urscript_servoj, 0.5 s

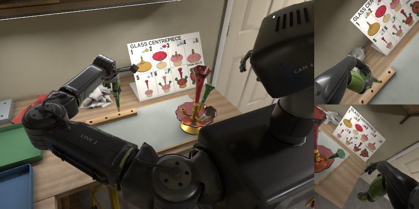R joints 112 83 -89 126 -98 78 -140, 409 -324 247, 0 0 -100, 100 8 0, 66, tips 15 6 125, 24 87 126, 7 87 125, -10 40 66, -21 39 59. L joints 95 44 -94 85 -105 57 -148, 614 202 152, 0 0 -100, -96 26 0, 19, tips 15 -28 124, 24 -63 125, 6 -62 125, -10 -42 56, -22 -41 51. Torso joints 431. Base. Camera -135 324 700, 71 -30 -63, -39 -92 0
servoj([1.9556, 1.4512, -1.5584, 2.2000, -1.7075, 1.3556, -2.4510]) # right
rq_move(81) # right
set_thumb([0.015, 0.006, 0.125]) # right
set_index([0.024, 0.087, 0.126]) # right
set_middle([0.007, 0.087, 0.125]) # right
set_ring([-0.010, 0.040, 0.066]) # right
set_little([-0.021, 0.039, 0.059]) # right
servoj([1.6515, 0.7626, -1.6421, 1.4911, -1.8402, 0.9895, -2.5819]) # left
rq_move(204) # left
set_thumb([0.015, -0.028, 0.124]) # left
set_index([0.024, -0.063, 0.125]) # left
set_middle([0.006, -0.062, 0.125]) # left
set_ring([-0.010, -0.042, 0.056]) # left
set_little([-0.022, -0.041, 0.051]) # left
set_torso([0.431])
set_base([0.000, 0.000, 0.0000])

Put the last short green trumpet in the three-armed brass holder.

servoj([1.9557, 1.4521, -1.5581, 2.2008, -1.7072, 1.3558, -2.4512]) # right
rq_move(82) # right
set_thumb([0.015, 0.007, 0.124]) # right
set_ring([-0.010, 0.040, 0.065]) # right
servoj([1.6699, 0.7356, -1.6185, 1.5698, -1.8215, 1.0571, -2.4089]) # left
rq_move(243) # left
set_thumb([0.016, -0.041, 0.121]) # left
set_index([0.023, -0.054, 0.122]) # left
set_middle([0.006, -0.054, 0.122]) # left
set_ring([-0.010, -0.044, 0.055]) # left
set_little([-0.021, -0.042, 0.051]) # left
